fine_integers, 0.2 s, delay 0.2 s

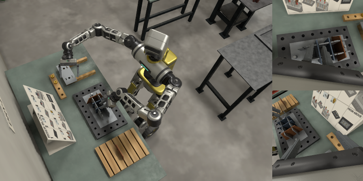R 518 -326 160, 42 65 -64, 84 -54 0, 108. L 460 -17 117, 54 -32 -78, -51 -86 0, 25. Base. Camera 909 611 1658, -40 -32 -86, -76 63 12
51791,-32605,16001,-22161,-12131,-10408,10775,45998,-1732,11750,27080,-7338,9600,2460,0,0,0

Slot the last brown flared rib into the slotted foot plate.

51790,-32602,16006,-22172,-12135,-10398,10775,48044,6459,11483,25041,-10907,8885,2860,-3,-5,2
